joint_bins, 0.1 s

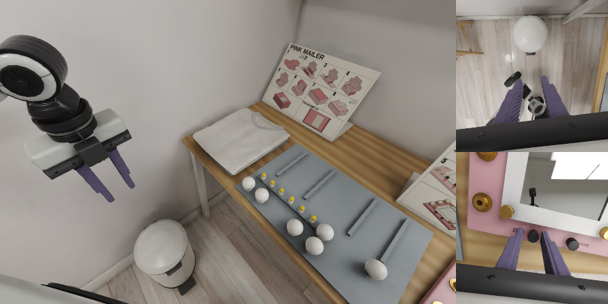R joints 30 112 -78 126 -102 42 63, 198 -480 42, 0 0 -100, -67 -75 -1, 35. L joints 102 77 -93 133 98 -95 -64, 319 303 224, 0 0 -100, 86 -51 0, 36. Torso joints 375. Base. Camera 148 19 584, 67 16 -73, 23 -97 0

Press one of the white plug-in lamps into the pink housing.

129 130 129 130 131 129 126 69 128 128 128 128 128 128 128 71 128 128 128 128
